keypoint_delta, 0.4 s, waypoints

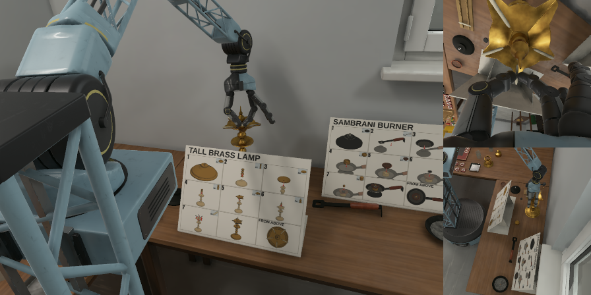R 38 519 1077, 1 98 -22, 100 0 5, 0, tips 0 -13 176, 30 106 171, 0 10 178, -30 106 171. Camera 805, -4 50 86, 100 7 0

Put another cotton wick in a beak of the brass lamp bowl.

R501502500505501502496501501t500504498i500500500m500494498r500500500
